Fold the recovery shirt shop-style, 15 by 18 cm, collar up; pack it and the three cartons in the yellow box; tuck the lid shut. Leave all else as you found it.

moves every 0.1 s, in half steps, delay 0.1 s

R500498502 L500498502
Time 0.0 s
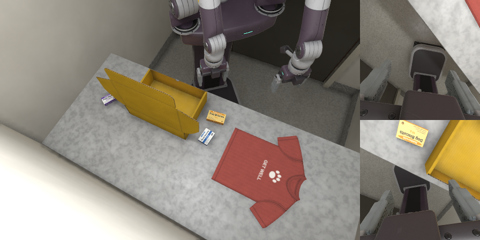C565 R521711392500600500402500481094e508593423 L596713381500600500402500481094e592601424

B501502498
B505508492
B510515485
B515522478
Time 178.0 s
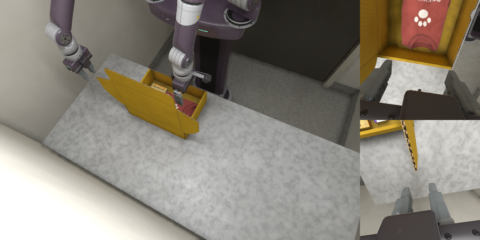C565 R394694395500600500452500412031e428590435 L493706375500600500548500588093e515586398

L554480468500500500497
L561476459500500500497
L561476458500500500497
L559478458500500498497
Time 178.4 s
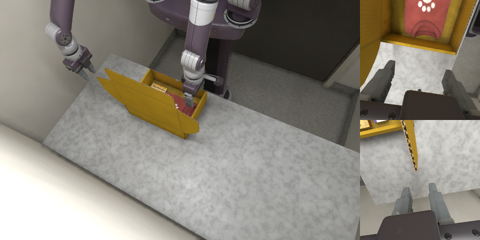C565 R394694395500600500452500412031e428590435 L503702369500600500547500588082e523583395

L555480454498500498497
L551480452498500498497
L545484453500500498497
L536486449500500500497
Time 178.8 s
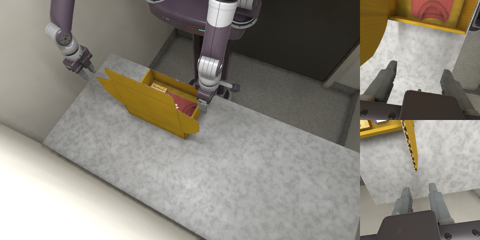C565 R394694395500600500452500412031e428590435 L516697357500600500547500588076e532581393

L528486438500500500497
L517486429498500498497
L503490426498500498497
L491494430498500500497
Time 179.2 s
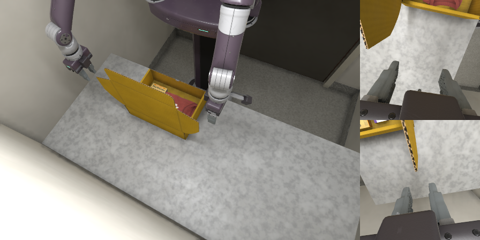C565 R394694395500600500452500412031e428590435 L522694344500600501548500588070e536584387

L480496447498500500497
L473498462498500500497
L476500478498500500497
L485498489498500500497
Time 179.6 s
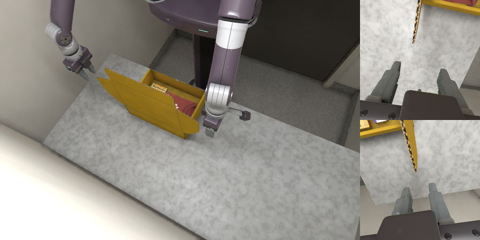C565 R394694395500600500452500412031e428590435 L518693331500600501548499588064e534590381

L494498496500500500497
L500498500500500500497
L500500502498500500497
L500500502498500500497
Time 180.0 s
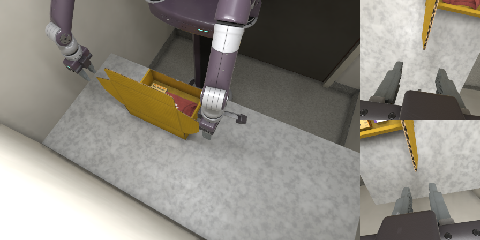C565 R394694395500600500452500412031e428590435 L516693329500600501548499588058e532591380

L502498502500500500497
L502498502500500500497
L500498502500500500497
L500498504500500500497
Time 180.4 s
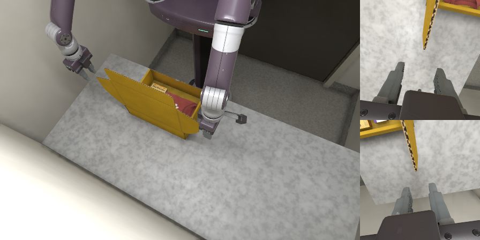C565 R394694395500600500452500412031e428590435 L516694329500600500548500588052e532591380

L502498502500500500497
L502498502500500500497
L502498502500500500497
L500498502500500502497
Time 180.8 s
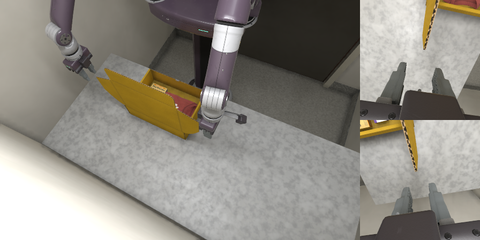C565 R394694395500600500452500412031e428590435 L516694329500600500548500588046e532591380

L500498502500500502497
L502498502500500500497
L502498502500500500497
L500498502500500500497
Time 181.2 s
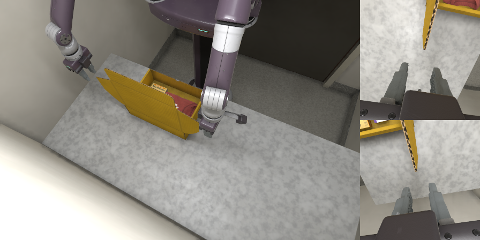C565 R394694395500600500452500412031e428590435 L516693329500600500548500588040e533591380

L500498502500500500497
L502498502500500500497
R502498502500500500503 L502498502500500500494
R504498500 L498500504
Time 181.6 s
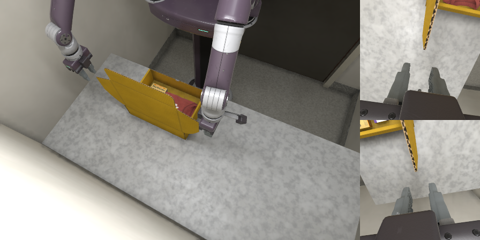C565 R394694395500600500452500412031e428590435 L516693329500600501548500588034e533591380

R506498498500498500496 L494500506
R512498493 L489498511
R517498491500500500492 L483498513498500500497
R523498488 L477498514
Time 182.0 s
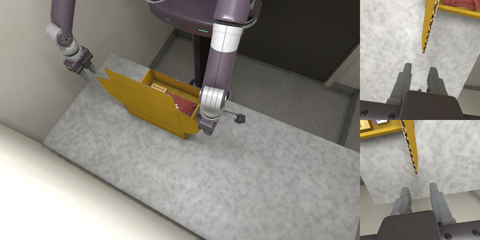C565 R395694394500600500453500412034e428590435 L515694330500600501548500588030e532591380

R525498488 L475498516500500500500
R527498488500500500495 L473498516
R527498488500500500492 L473498516500500500491
R529498488 L475498516
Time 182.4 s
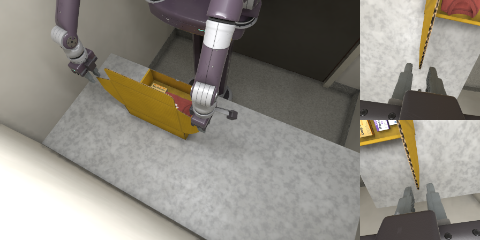C565 R401694391500600500453500412024e431590433 L509694333500600500548500588027e529590382

R527500488500500500492 L475498516500500502492
R525500490 L477498516
R524500492 L481498513
R518498495 L485498511
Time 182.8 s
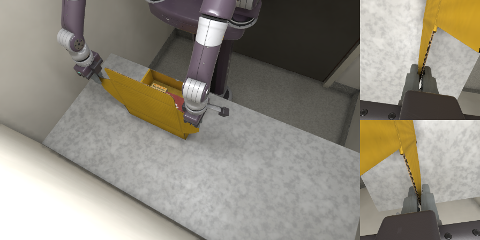C565 R406694388500600500453500412010e434590431 L503694336500600500548500588009e526590384

R512498495 L490498507
L496498504
R502498502500500500503 L500498504500500500503
R502498502500500500503 L502498502500500500503
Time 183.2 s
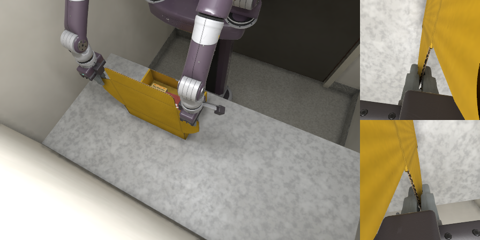C565 R409694386500600500453500412010e436590430 L501693337500600500548500588009e524590384

R502498502500500500496 L502498502500500500496
hold
hold
R500498502500500500497
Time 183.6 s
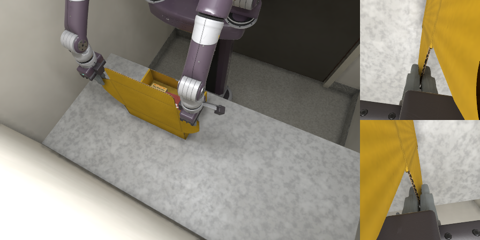C565 R409694386500600500453500412008e436590430 L501693337500600500548500588007e524590384

hold
hold
L500498504
R500498502498500500505
